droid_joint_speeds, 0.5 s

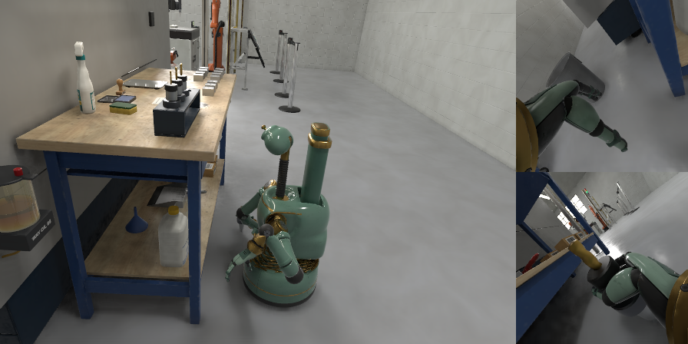R joints 47 0 -23 89 62 91 134, 257 -416 145, 96 -27 -7, -27 -96 0, 0, tips 13 31 101, 18 44 101, 3 41 101. L joints 132 114 105 128 83 114 -146, 225 409 429, 0 0 -100, -87 -50 0, 81, tips 13 10 103, 18 -89 104, 3 -89 105. Torso joints 41. Camera 232 1368 1334, -4 -90 -44, -100 1 8

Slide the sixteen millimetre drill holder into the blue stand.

[-0.09, 0.07, -0.01, -0.17, 0.03, 0.04, 0.03, 1.00, 0.000, 0.000, 0.000, -0.001, -0.002, 0.000, 0.000, 0.003, 0.002, 0.00, 0.00, 0.00, 0.00, 0.00, 0.00, 0.00, 0.00, 0.000, 0.000, 0.000, 0.000, 0.000, 0.000, 0.000, 0.000, 0.000, 0.000]
